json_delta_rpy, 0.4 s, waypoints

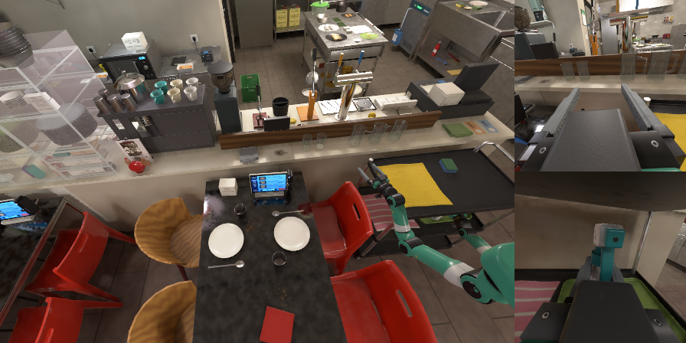R 542 -294 704, 98 -18 -1, -18 -98 0, 29. L 650 315 1017, 98 17 -9, 17 -99 0, 80. Base. Camera -81 962 2026, 62 -1 -78, -10 -99 -7

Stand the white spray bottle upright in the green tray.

{"right": {"position": {"x": 0.5, "y": 0.7, "z": 0.2}, "rotation": {"roll": 0.0, "pitch": 0.2, "yaw": 0.7}, "grip": 0.76}, "left": {"position": {"x": 0.2, "y": 0.0, "z": 0.1}, "rotation": {"roll": 0.2, "pitch": 0.2, "yaw": 0.1}}, "base": {"forward": -0.2, "left": -0.1, "turn_left": 0.1}}
